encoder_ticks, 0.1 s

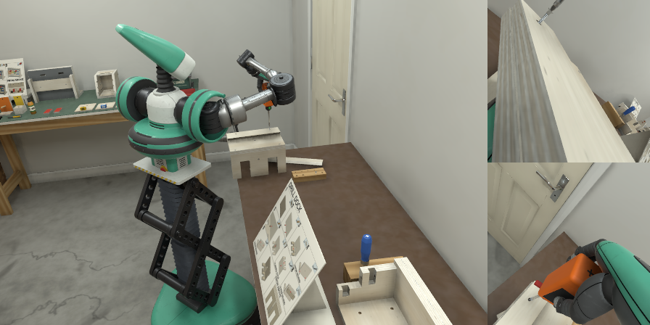R joints 103 36 -86 103 -116 100 -87, 516 -110 348, 2 3 -100, 87 -50 0, 36, tips 16 22 124, 23 74 125, 6 72 125, -10 43 56, -22 42 51. L joints 34 10 -51 59 128 -64 -17, 391 -126 105, -71 -70 -4, -70 71 -2, 13, tips 13 -30 124, 21 -57 125, 3 -58 125, -13 -57 121, -29 -55 109. Torso joints 354. Base. Camera -924 -1190 971, 66 58 -48, 63 -78 -8
3223,2453,1068,3222,726,3188,1060,36,16,22,124,23,74,125,6,72,125,-10,43,56,-22,42,51,2438,2167,1470,2715,3500,1321,1849,13,13,-30,124,21,-57,125,3,-58,125,-13,-57,121,-29,-55,109,354,0,0,2048

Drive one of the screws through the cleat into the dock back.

3224,2452,1068,3222,726,3189,1061,21,18,56,112,21,57,121,6,54,119,-10,43,56,-21,41,51,2440,2174,1464,2727,3492,1331,1861,0,15,-66,108,20,-42,119,4,-48,120,-12,-51,120,-28,-50,108,354,0,0,2048
